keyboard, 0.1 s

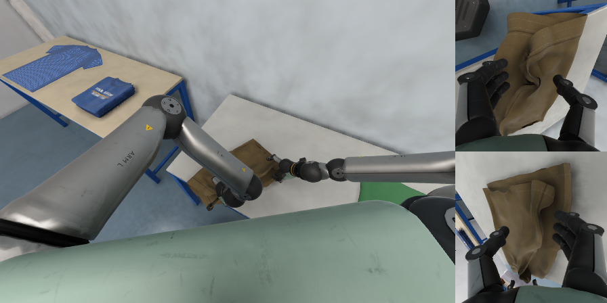R 230 691 336, -31 82 48, 49 57 -66, 76, tips 0 -48 145, 23 46 147, 0 46 147, -23 46 147. L -35 693 223, -24 90 37, -58 -44 68, 77, tips 0 48 145, 23 -46 146, 0 -46 146, -23 -46 147. Base. Head -8 58. Camera 1565, 0 85 53, 100 0 0

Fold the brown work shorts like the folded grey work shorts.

R> d4 r4 s5 L> d2 r5 s4 k1 l1
